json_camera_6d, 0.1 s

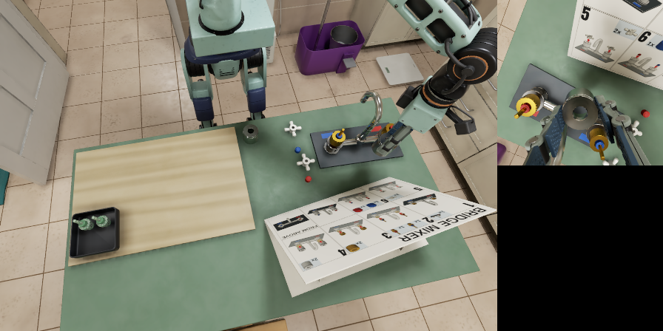R 371 -66 676, -1 40 92, -59 74 -32, 48. Base. Camera 1639, 1 -40 -92
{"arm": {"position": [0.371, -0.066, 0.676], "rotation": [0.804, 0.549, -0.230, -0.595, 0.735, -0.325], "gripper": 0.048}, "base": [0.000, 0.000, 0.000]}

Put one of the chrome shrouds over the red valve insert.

{"arm": {"position": [0.415, -0.100, 0.678], "rotation": [0.804, 0.546, -0.235, -0.594, 0.736, -0.323], "gripper": 0.039}, "base": [0.000, 0.000, 0.000]}
